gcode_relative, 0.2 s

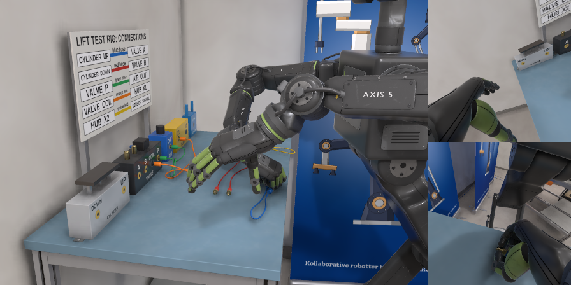R 278 -141 -2, -13 -37 -92, -95 32 1, 2, tips 18 34 107, 19 58 108, 6 44 74, -10 40 66, -21 39 59. L 433 341 204, 13 -21 -97, -99 0 -14, 96, tips 15 12 123, 21 -106 124, 4 -106 125, -13 -107 122, -28 -104 102. Base. Camera 449 1017 487, 1 -96 -29, -100 -1 0

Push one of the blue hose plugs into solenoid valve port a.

T1 G91 G1 X0.0 Y0.0 Z0.0 A0.0 B0.0 C0.0 S2.4
T1 M100 (thumb) 0.1 -3.4 0.2
T1 M100 (index) -0.5 -2.4 0.0
